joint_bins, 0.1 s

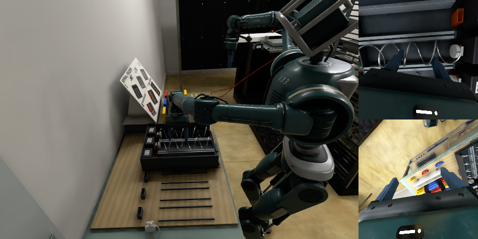R joints -4 125 21 114 -52 89 -148, 344 -335 345, 0 0 -100, 0 100 0, 110. L joints 88 4 -108 57 -88 95 146, 527 90 76, -12 35 -93, 99 7 -11, 72. Torso joints 430. Base. Camera 250 776 678, 30 -78 -55, -94 -33 -5

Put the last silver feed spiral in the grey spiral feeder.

128 128 128 128 128 128 128 255 130 127 129 127 129 130 127 168 128 128 128 128
